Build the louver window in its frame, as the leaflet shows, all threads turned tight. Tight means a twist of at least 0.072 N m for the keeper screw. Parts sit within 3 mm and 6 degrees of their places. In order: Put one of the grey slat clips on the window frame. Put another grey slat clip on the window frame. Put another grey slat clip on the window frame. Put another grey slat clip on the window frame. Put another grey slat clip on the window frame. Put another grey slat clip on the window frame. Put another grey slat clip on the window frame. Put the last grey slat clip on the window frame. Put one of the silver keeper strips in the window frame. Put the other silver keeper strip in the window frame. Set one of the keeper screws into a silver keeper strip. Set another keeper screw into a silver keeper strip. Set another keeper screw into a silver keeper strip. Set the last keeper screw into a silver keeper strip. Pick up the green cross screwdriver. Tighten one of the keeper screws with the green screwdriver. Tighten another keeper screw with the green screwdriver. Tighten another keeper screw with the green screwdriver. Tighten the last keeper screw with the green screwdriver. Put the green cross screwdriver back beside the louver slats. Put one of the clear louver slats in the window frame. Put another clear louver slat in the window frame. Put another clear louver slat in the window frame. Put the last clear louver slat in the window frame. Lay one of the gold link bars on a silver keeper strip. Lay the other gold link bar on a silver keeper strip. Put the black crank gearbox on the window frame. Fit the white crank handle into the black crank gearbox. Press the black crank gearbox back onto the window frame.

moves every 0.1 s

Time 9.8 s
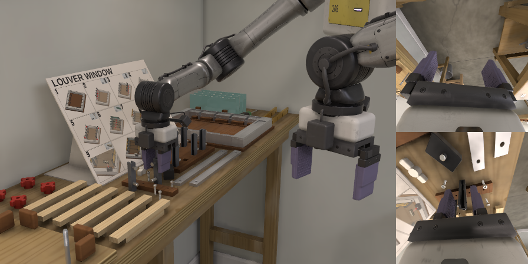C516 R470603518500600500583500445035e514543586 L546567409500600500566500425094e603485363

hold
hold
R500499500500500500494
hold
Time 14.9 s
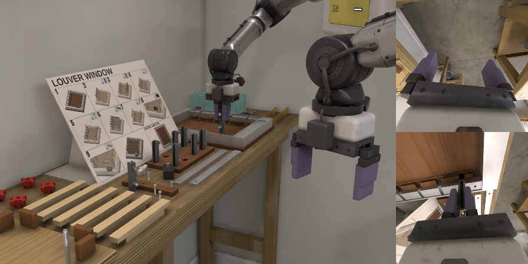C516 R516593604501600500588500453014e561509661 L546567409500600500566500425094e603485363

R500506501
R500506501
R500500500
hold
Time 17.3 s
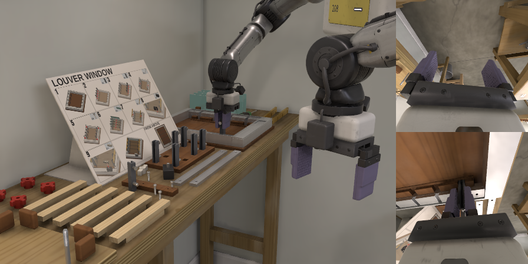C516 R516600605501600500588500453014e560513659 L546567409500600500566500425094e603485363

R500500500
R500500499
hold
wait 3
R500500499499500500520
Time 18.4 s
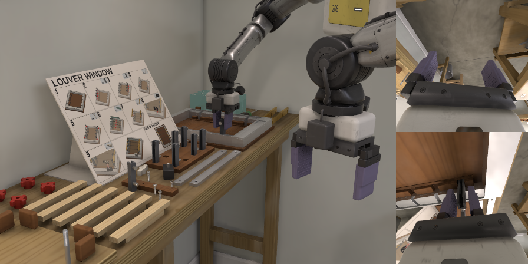C516 R516600604500600500588499453026e560513659 L546567409500600500566500425094e603485363

hold
hold
hold
R499493501
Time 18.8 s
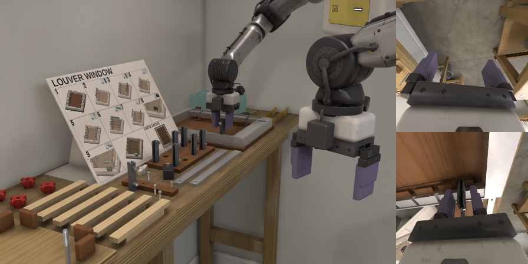C516 R516600605501600500588499453034e560513659 L546567409500600500566500425094e603485363

R499484501
R499473500
R498466497500499500500
R490469486500494500500
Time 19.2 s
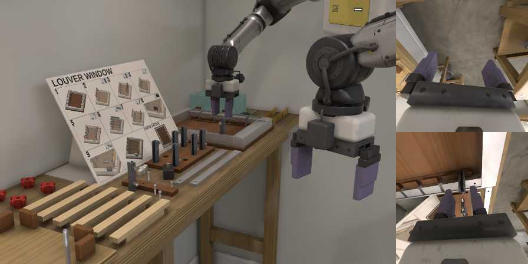C516 R515590604500600500589500454034e561507661 L546567409500600500566500425094e603485363

R481479472500489500500
R474490460500486500500
R472498456500485500500
R472501455500484500500
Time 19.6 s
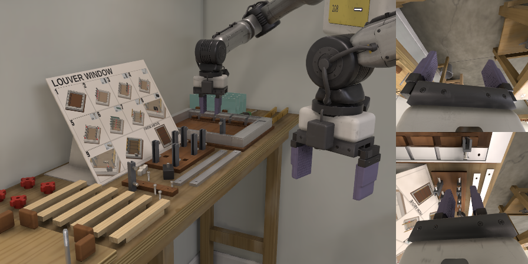C516 R504584587500600500597499474034e551517654 L546567409500600500566500425094e603485363

R472501455500483500500
R471501455500483500500
R470501456500484501500
R471501456500484501500
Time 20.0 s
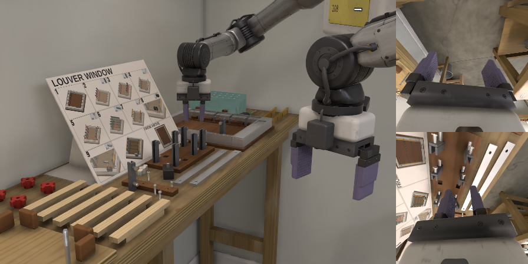C516 R492585568500600500600500499034e536529640 L546567409500600500566500425094e603485363

R472501456500484500500
R473501456500484500500
R473500456500484500500
R473500457500484501500
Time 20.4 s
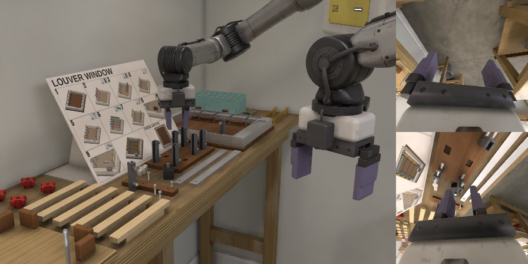C516 R480585549501600500597499523034e523534622 L546567409500600500566500425094e603485363

R472501457500484501500
R472502456500484500500
R471502455500484500500
R472501456499484501500
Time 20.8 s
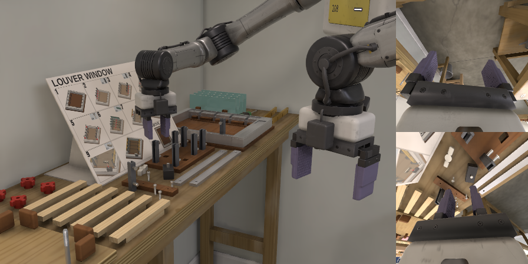C516 R468586530501600501589499545034e512534602 L546567409500600500566500425094e603485363

R473501457499484501500
R476501461500486500500
R479502465500488500500
R483508475500491501500
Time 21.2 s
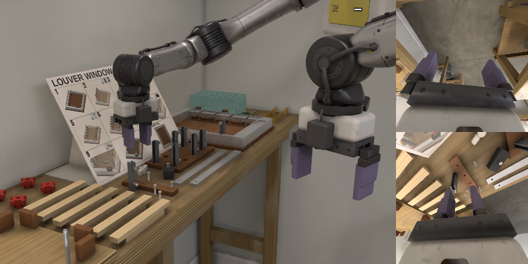C516 R458586514501600500578499562034e505531582 L546567409500600500566500425094e603485363

R488513484500494501500
R495514493
R498512498
R500507501
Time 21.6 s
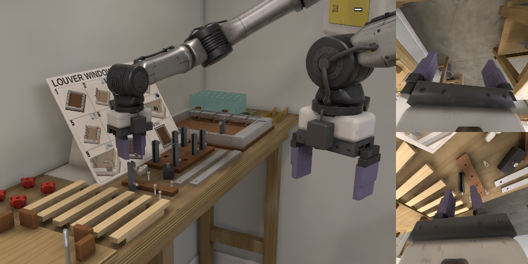C516 R456591511500600501576499565034e505532575 L546567409500600500566500425094e603485363

hold
R500500500
hold
R500501500
R500504500
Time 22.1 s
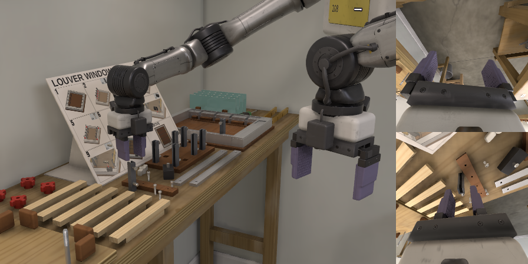C516 R456592511500600500576500565034e505532575 L546567409500600500566500425094e603485363

R500508499
R499513499
R499516500
R499516501
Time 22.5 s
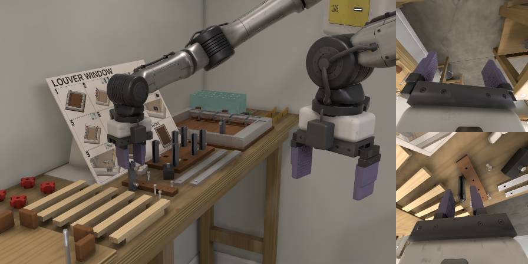C516 R456598511500600500576500565034e506534573 L546567409500600500566500425094e603485363

R500514500
R500512499
R500509499
hold
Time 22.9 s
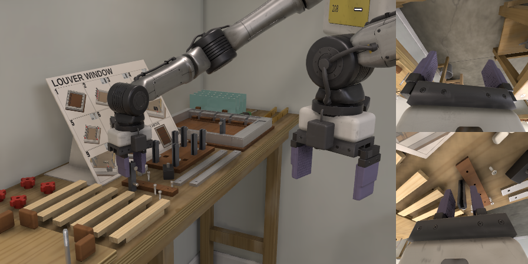C516 R456603511500600500576500565034e507535571 L546567409500600500566500425094e603485363

hold
R499500500500500500494
hold
hold
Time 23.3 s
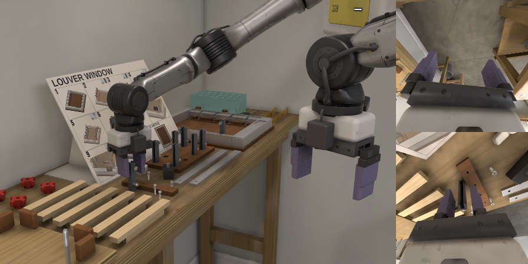C516 R455603511500600500576500565033e507535570 L546567409500600500566500425094e603485363

hold
R500499500500499500494
hold
R500500500500500500494
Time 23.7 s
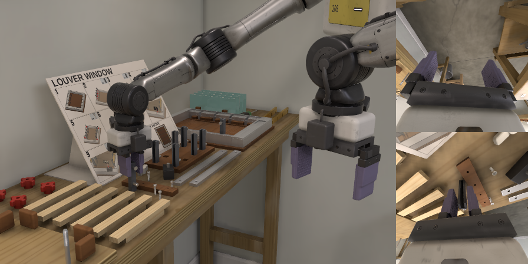C516 R455602511500600500576500566018e507535570 L546567409500600500566500425094e603485363

hold
R500500500500500500494
R500500500
R500500500500500500495
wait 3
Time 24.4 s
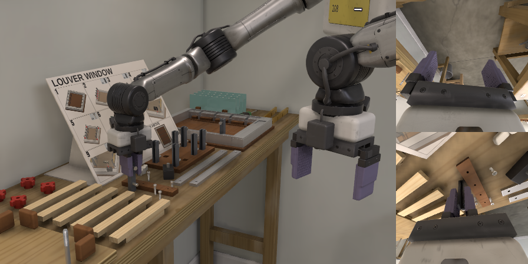C516 R455603511500600500576500565014e507535570 L546567409500600500566500425094e603485363

R500493500e496495504
R500484500
R500471500
R501462501
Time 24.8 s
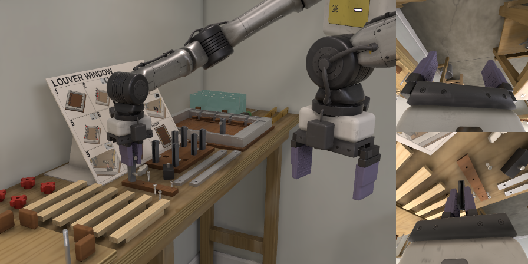C516 R456594511500600500576500565014e505533573 L546567409500600500566500425094e603485363

R502455504500502500500
R504456511500504500500
R512470526500509499500
R520488542500514499500
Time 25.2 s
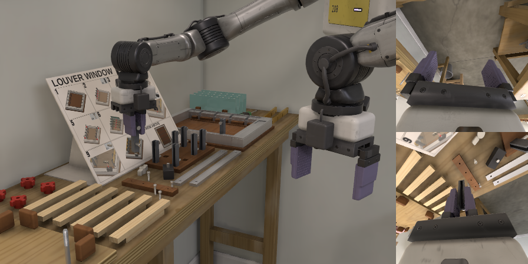C516 R458579516499600500580500560014e503528584 L546567409500600500566500425094e603485363

R523498550500516499500
R522500551500516499500
R521500549500517499500e520501550
R522501549500517500500
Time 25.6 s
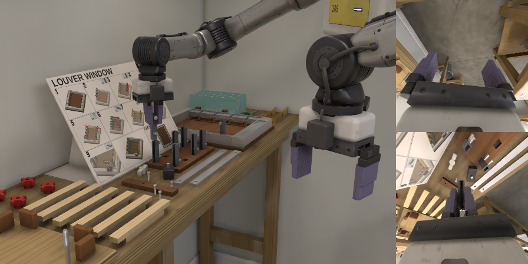C516 R468578540500600500593500536014e511530606 L546567409500600500566500425094e603485363

R522501550500517500500
R523500550500517499500
R523499549500517499500
R523499548500516500500
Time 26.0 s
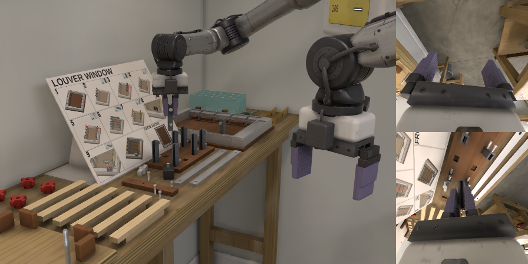C516 R477578558500600500599500515014e522529626 L546567409500600500566500425094e603485363

R523499547500516500500
R522498547500516499500
R521498547500517499500
R521498548500517500500
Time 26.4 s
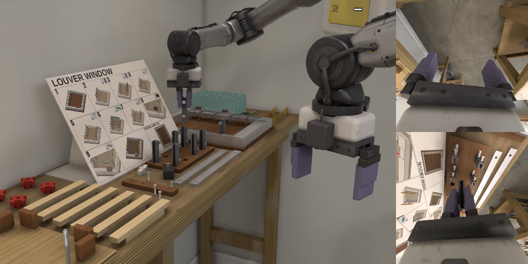C516 R487577581500600500599500487014e536523643 L546567409500600500566500425094e603485363

R522498549501516500500
R523499548500516499500
R522500547500516499500
R520501544500515500500
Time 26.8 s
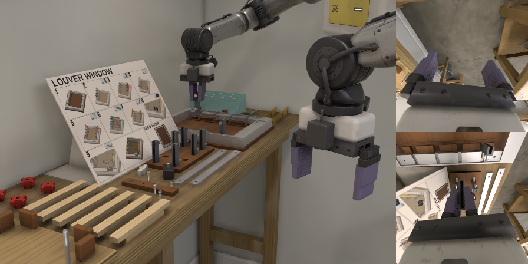C516 R497576601500600500593500464014e551512656 L546567409500600500566500425094e603485363

R517506538500512500500
R513513531500510500500
R508521519
R503525508500502500500
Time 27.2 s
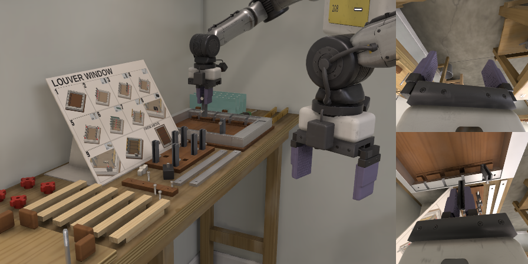C516 R502583613500600500589500454014e559505661 L546567409500600500566500425094e603485363

R500524501
R500520499
R501514500
R501509500
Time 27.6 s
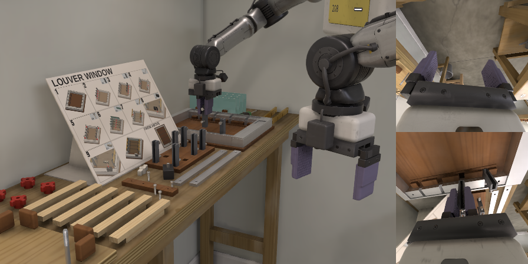C516 R502590612500600500589499453014e559509660 L546567409500600500566500425094e603485363

R500504500
hold
R500500500
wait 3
R500500501
R500502501
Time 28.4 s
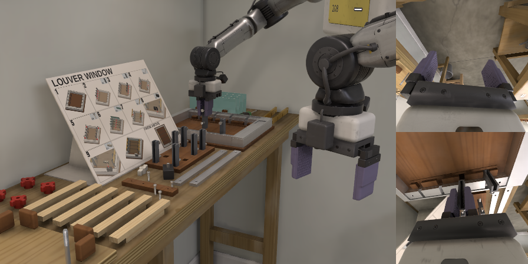C516 R502592613500600500589500453014e558510660 L546567409500600500566500425094e603485363

R500504500
R500506499
R500506499
R500505500
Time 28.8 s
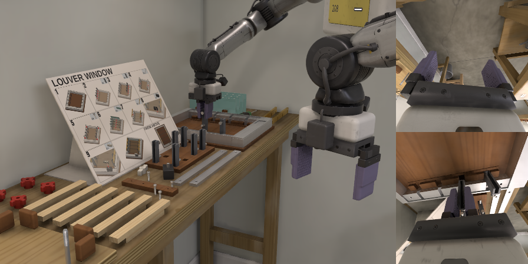C516 R502594612500600500589500454014e558511659 L546567409500600500566500425094e603485363

R500505500
R500505500
R500505500
R500505500
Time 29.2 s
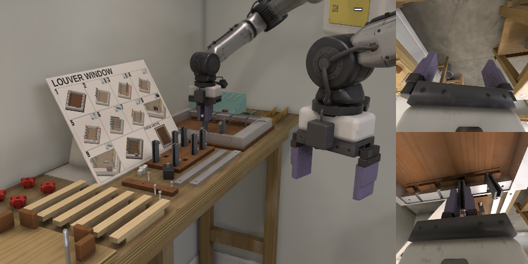C516 R502596612500600500589500453014e558512659 L546567409500600500566500425094e603485363

R500505500
R500505500
R500506500
R500506499
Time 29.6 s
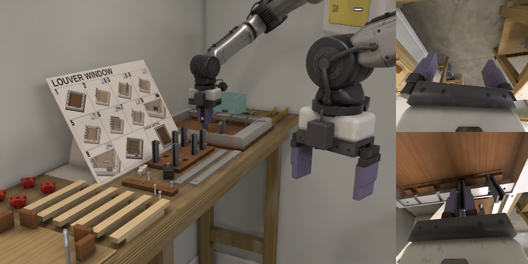C516 R502599612500600500589500454014e558514658 L546567409500600500566500425094e603485363

R500505499
R500505500
R500505500
hold
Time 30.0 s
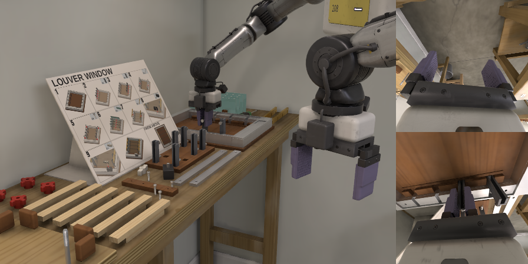C516 R502600612500600500589500454014e558515658 L546567409500600500566500425094e603485363

R500500500
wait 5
R500500500500500500520
hold
hold
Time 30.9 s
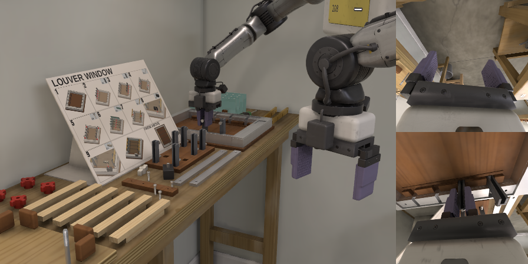C516 R502600612500600500589500454014e558515658 L546567409500600500566500425094e603485363

hold
hold
hold
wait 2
R500492500
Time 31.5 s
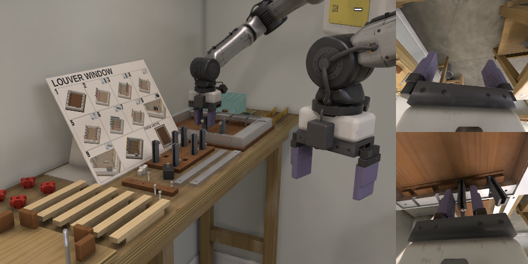C516 R502600612500600500589500454034e558515658 L546567409500600500566500425094e603485363

R499483500
R499472500
R499465499500502500500
R498468495500507500500
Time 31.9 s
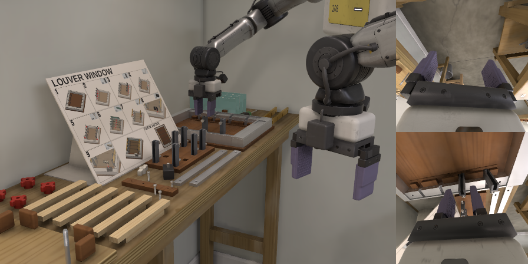C516 R501589612500600500588500453034e559509660 L546567409500600500566500425094e603485363

R496478491500513500500
R495490487500516500500
R496497486500518500500
R497500486500519500500
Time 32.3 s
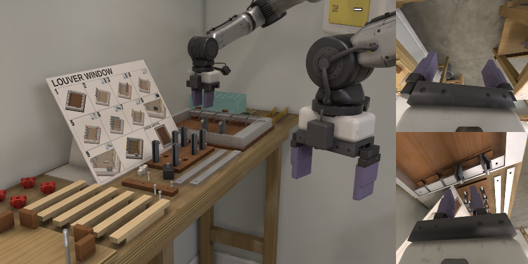C516 R500583607500600500575500434034e557510659 L546567409500600500566500425094e603485363

R496500486500519500500
R495500486500518500500
R495501486500518500500
R496501487500518500500
